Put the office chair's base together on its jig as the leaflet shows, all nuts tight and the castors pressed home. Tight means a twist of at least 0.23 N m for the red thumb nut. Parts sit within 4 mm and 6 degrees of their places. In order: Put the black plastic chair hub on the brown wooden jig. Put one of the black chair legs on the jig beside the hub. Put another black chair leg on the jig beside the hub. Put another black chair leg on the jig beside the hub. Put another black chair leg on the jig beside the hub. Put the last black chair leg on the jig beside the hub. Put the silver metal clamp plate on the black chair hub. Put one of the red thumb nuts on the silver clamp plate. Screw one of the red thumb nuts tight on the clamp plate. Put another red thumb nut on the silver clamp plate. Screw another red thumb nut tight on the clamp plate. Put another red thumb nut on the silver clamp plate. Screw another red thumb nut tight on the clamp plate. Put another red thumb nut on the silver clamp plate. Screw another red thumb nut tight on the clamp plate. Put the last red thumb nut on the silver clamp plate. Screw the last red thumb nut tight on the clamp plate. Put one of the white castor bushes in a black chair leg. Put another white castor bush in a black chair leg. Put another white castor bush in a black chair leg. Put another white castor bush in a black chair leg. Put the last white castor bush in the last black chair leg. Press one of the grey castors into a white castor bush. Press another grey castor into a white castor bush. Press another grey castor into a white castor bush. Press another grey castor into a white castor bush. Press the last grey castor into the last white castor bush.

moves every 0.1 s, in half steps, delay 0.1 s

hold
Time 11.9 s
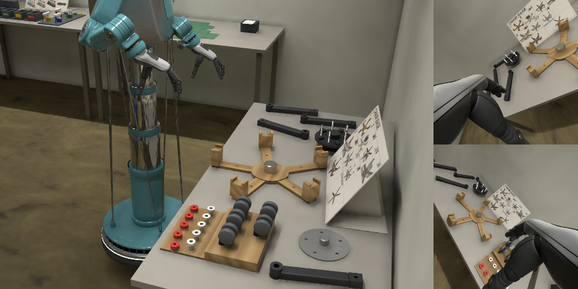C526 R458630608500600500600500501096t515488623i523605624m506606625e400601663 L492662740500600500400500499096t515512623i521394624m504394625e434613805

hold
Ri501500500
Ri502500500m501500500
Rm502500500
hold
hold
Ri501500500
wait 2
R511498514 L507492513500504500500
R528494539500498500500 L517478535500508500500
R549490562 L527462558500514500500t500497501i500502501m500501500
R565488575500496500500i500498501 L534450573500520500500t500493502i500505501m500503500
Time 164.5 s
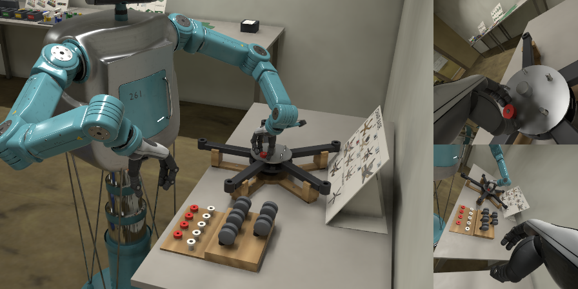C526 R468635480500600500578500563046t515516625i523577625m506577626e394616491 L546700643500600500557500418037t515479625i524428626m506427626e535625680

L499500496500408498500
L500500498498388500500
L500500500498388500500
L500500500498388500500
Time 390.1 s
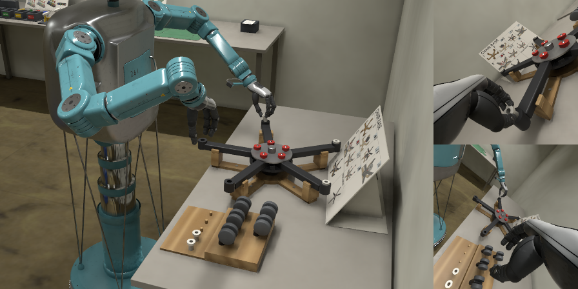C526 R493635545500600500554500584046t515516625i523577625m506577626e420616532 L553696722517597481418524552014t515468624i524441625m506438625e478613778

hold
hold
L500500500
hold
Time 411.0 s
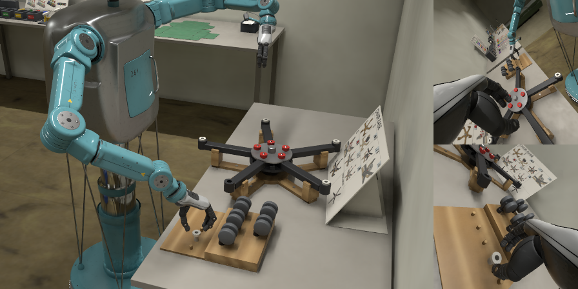C526 R489714551500600500598500521037t515521624i523572625m507572625e406629534 L545636709500600500505500600036t515479624i524428625m506428625e490591770

R500516500
hold
R500500500
Rt500502500i500499500m500498500
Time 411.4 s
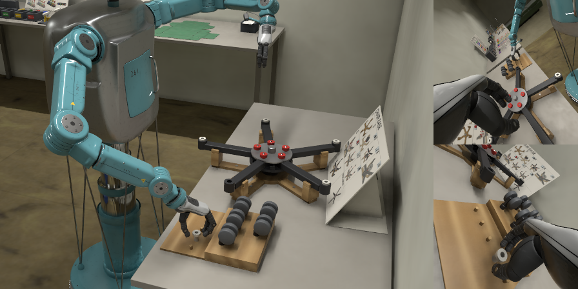C526 R489718551500600500598500521037t515521624i523572625m507572625e407631535 L545636709500600500505500600036t515479624i524428625m506428625e490591770

Rt500504500i500496500m500495500
Rt500504500
Rt500504500i500496500m500495500
Rt500503500i500496500m500495500
Rt500503500m500495500
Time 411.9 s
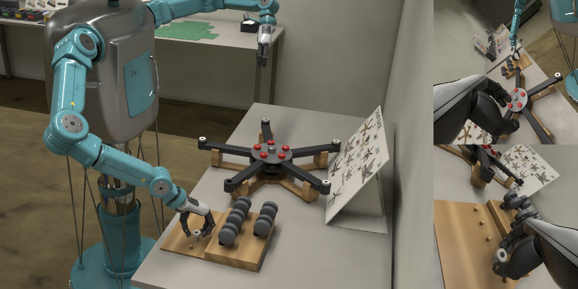C526 R489718551500600500598500521028t515525624i523568625m507567625e407631535 L545636709500600500505500600036t515479624i524428625m506428625e490591770

Rt500503500i500496500m500495500
Rt500504500i500496500m500495500
Rt500504500m499500500
Rt500499500m500501500
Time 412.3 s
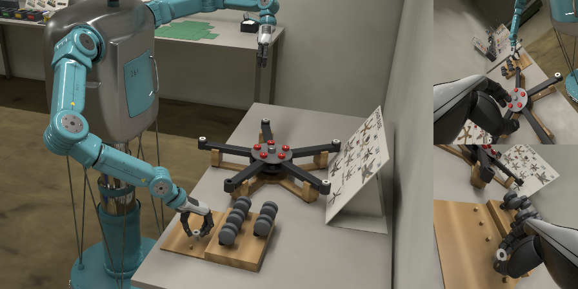C526 R489718551500600500598500521020t515528624i523564625m507562626e407631535 L545636709500600500505500600036t515479624i524428625m506428625e490591770

Rt500503499i500499500m500497499
Rt500506498i500498499m500495498
Rt500504499i500499500m500496499
Rt500504499
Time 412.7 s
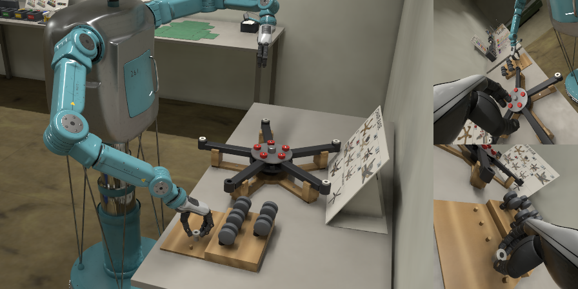C526 R489718551500600500598500521019t515528624i524563625m506562625e407631535 L545636709500600500505500600036t515479624i524428625m506428625e490591770

Rt500505499i500498499
hold
Rt500506499i499497499m500495498
R500496502
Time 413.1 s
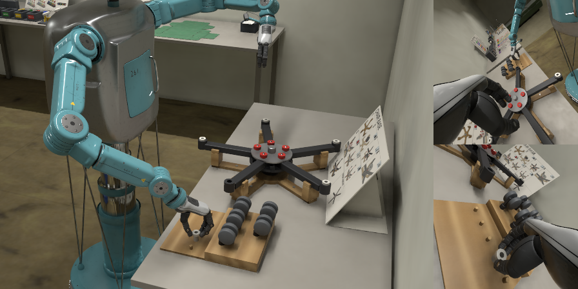C526 R489718551500600500598500521019t515529624i524563625m507562626e407631535 L545636709500600500505500600036t515479624i524428625m506428625e490591770

R504474509500500502500e500484492
R512448522
R529438547499500506500
R548440572500500510500
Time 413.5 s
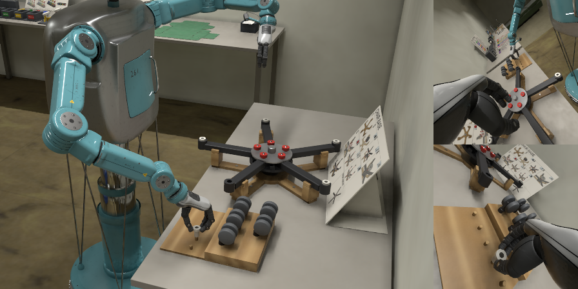C526 R490713553499600500598501521018t515529624i523563625m507561625e407628534 L545636709500600500505500600036t515479624i524428625m506428625e490591770

R563442594501500514500t501508499
R567442603501500516500t501508498
R565444608501500518500
R561450606501500518500t501508498e601506548
